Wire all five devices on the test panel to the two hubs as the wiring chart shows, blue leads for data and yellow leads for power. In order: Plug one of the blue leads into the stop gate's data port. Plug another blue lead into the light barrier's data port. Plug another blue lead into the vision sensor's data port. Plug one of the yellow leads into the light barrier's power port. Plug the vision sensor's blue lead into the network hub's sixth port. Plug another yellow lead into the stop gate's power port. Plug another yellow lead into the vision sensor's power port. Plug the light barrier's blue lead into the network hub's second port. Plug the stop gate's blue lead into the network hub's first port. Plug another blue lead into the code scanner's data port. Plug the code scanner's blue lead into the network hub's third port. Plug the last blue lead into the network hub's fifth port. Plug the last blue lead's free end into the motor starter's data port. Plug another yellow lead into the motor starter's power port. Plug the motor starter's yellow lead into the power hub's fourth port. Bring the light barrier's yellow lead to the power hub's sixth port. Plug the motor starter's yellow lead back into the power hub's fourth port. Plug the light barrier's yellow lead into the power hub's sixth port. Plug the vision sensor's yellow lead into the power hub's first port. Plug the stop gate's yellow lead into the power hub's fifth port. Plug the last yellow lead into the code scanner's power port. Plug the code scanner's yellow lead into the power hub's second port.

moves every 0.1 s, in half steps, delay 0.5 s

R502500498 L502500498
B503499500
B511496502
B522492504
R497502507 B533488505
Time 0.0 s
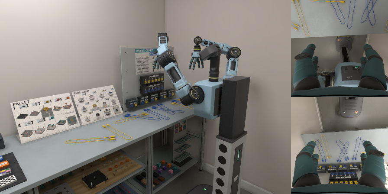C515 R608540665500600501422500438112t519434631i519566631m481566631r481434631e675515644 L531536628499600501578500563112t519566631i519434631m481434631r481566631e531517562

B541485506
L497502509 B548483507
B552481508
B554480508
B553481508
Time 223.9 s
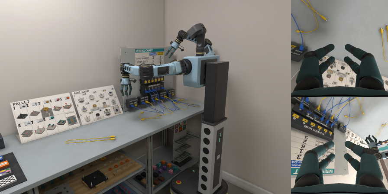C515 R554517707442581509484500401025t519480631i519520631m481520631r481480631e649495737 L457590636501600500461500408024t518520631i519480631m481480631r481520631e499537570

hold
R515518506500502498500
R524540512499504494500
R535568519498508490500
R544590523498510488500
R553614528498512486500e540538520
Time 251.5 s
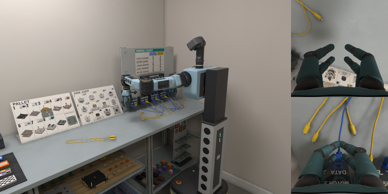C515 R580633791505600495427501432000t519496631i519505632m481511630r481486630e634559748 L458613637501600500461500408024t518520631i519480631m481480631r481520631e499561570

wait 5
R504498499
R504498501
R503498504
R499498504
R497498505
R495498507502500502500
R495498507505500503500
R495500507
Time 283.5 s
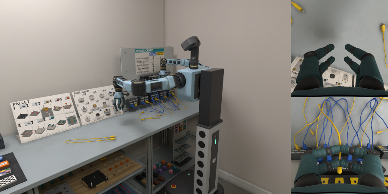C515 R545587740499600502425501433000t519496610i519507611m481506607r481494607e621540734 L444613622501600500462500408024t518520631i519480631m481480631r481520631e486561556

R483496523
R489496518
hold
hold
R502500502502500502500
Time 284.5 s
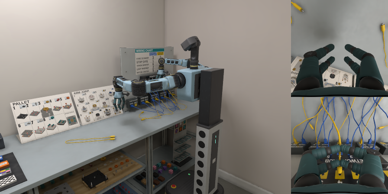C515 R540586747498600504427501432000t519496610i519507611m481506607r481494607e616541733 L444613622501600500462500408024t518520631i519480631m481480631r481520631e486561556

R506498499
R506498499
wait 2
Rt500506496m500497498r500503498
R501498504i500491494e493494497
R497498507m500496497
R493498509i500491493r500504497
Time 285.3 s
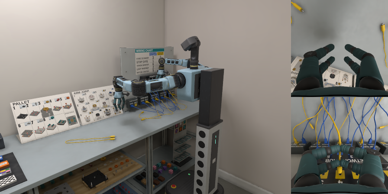C515 R540586747497600505427501432000t519496610i519507611m481506607r481494607e616541733 L444613622501600500462500408024t518520631i519480631m481480631r481520631e486561556

R493500509t500506495
R494500511
R494500513t500507495i500490493m500495497
R492502513t500508494i500488491m500494495r500506495
R490502516t500509493i500487489m500492494r500508494
R489502518t500509492i500486488m500491493r500509493
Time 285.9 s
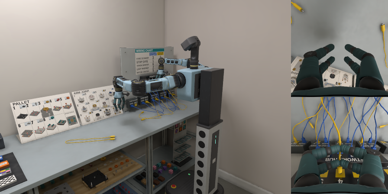C515 R539586748497600505427501432000t519496610i519507611m481506608r481494607e615540733 L444613622501600500462500408024t518520631i519480631m481480631r481520631e486561556

R487500518t500510492i500485487m500490492r500510492
R487500518t500511491i500484486m500489491r500510491
R502502502
R503502504
hold
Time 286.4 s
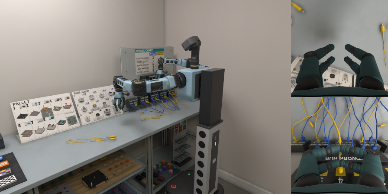C515 R538586750497600505427501432000t519496610i519507610m481506608r481494607e613540732 L444613621500600500462500408024t518520631i519480631m481480631r481520631e486561556

R503500504
hold
hold
R502500502500500500500
hold
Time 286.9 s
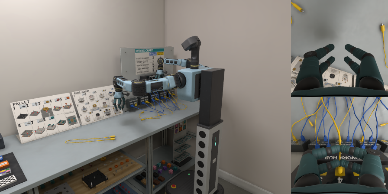C515 R537586750497600505427501432000t519496610i519507610m481507608r481494607e612541732 L444613622501600500462500408024t518520631i519480631m481480631r481520631e486561557

hold
hold
Rt500510492i500485487m500490491r500510492
Rt500503495i500492492m500495495r500504496
R502498502498500500500t500493498i500503497m500505499r500495500
Rt500489499i500510499m500510501r500490502
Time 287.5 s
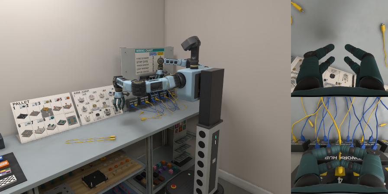C515 R537586750497600505427501432000t519496610i519507610m481507608r481494607e613541732 L444613622501600500462500408024t518520631i519480631m481480631r481520631e486561556

Rt500489501m500511502r500489503
Rt500493501m500507502r500492502
Rr500497500
R506498499r500499500
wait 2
R506492499
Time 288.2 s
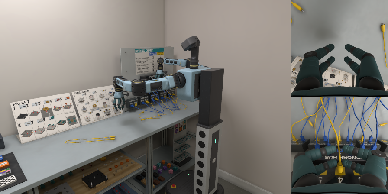C515 R537586750497600504427501432013t519485609i519515609m481515609r481485609e613541732 L443614622501600500462500408024t518520631i519480631m481480631r481520631e486561556

R513476494
R524454486
R548434480
R573428476498502498500
R610440479498504498500
R637464482495504497500e619494511
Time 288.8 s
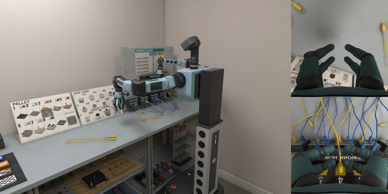C515 R538586750497600504427501432017t519483609i519517609m481517609r481483609e613541732 L444613622501600500462500408024t518520631i519480631m481480631r481520631e486561556

R654498490495506497500
R657532495493506495500
R651566504493506495500
R643588510
R632606517495504495500
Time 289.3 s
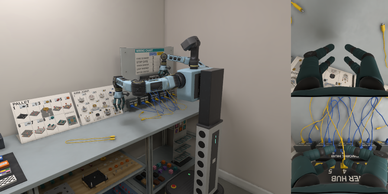C515 R548574746497600504426501433017t519483609i519517609m481517609r481483609e623537733 L443613622501600500462500408024t518520631i519480631m481480631r481520631e486561556

R625616521495504495500
R617626524495504495500
R607634524495506495500
R592642520
R573644513497506496500
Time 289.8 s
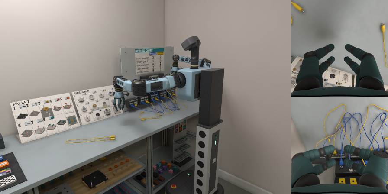C515 R579581746498600502424500435017t519483609i519517609m481517609r481483609e653544733 L444613622501600500462500408024t518520631i519480631m481480631r481520631e486561556

R547642505497506496500
R526634496497506496500
R511620492497504496500
R503604491
R501582494500502500500e480506515
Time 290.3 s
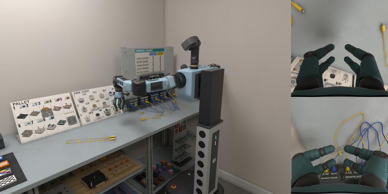C515 R602608751501600499422500438017t519483609i519517609m481517609r481483609e672556726 L444613622501600500462500408024t518520631i519480631m481480631r481520631e486561556

R501562496
R500536498
hold
R500504498
hold
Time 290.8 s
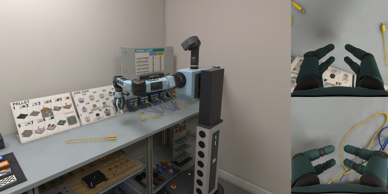C515 R608635751504600496420500441017t519483609i519517609m481517609r481483609e673560725 L444613622501600500462500408024t518520631i519480631m481480631r481520631e486561556

hold
hold
hold
hold
R498500498
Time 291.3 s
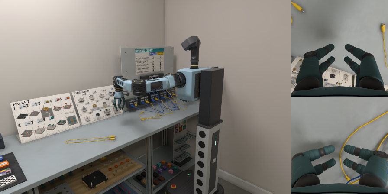C515 R608643750503600496419500441017t519483609i519517609m481517609r481483609e671560726 L444613622501600500462500408024t518520631i519480631m481480631r481520631e486560556

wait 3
R499514504t500498500i500502500m500502500r500498500
R495530509t500497500i500504500m500503500r500496500
R496542511t500497500
R497544507r500498500
R499538504
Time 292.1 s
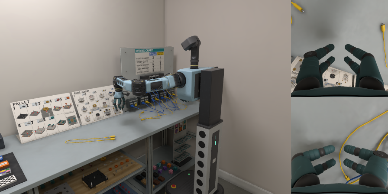C515 R607643750503600496419500441017t519483609i519517609m481517609r481483609e671560727 L444613622501600500462500408024t518520631i519480631m481480631r481520631e486560556

R500528500
R500516500
hold
hold
hold
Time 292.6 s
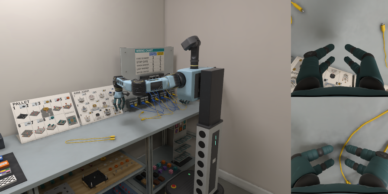C515 R607650752504600496419500441024t519480609i519520609m481520609r481480609e667562729 L444613622501600500462500408024t518520631i519480631m481480631r481520631e486560556

Rt500505500i500495500m500495500r500505500
hold
Rt500505500i500495500m500495500r500505500
Rt500505500i500495500m500495500r500505500
Rt500505500i500495500m500495500r500505500
Rt500505500i500495500m500495500r500505500
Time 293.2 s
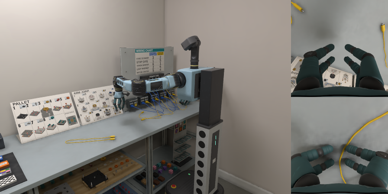C515 R606653752503600496419500441024t519480609i519520609m481520609r481480609e666563729 L444613622501600500462500408024t518520631i519480631m481480631r481520631e486560556

Rt500505500i500495500m500495500r500505500
Rt500505500i500495500m500495500r500505500
Rt500505500i500495500m500495500r500505500
R502502498t500502500m500498500r500503500
Rt500502498i500496498m500496498r500503498
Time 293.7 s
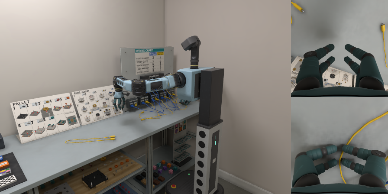C515 R606653752503600496419500441008t519489609i519513609m481512609r481488609e666563729 L444613622501600500462500408024t518520631i519480631m481480631r481520631e486560556

Rt500505496i500492494m500492494r500507494
R502502500t500508494i500489491m500489491r500511491
R502502500
R502502500
Rm500490492
